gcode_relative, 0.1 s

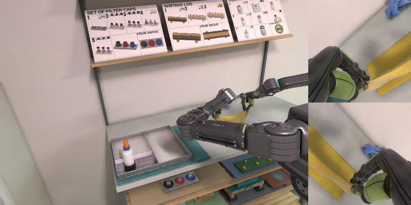R 553 -98 130, 14 0 -99, 96 23 13, 0, tips 15 36 124, 24 47 124, 7 48 126, -10 43 56, -22 42 51. L 553 110 128, 14 1 -99, -99 7 -14, 0, tips 15 -37 124, 25 -47 125, 6 -46 124, -10 -43 56, -22 -42 51. Base. Camera -330 694 699, 88 -23 -41, -28 -95 -9

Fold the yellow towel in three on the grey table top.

T1 G91 G1 X-3.6 Y0.3 Z-4.0 A0.0 B0.0 C0.0 S0.4
T2 G91 G1 X-3.9 Y0.0 Z-3.9
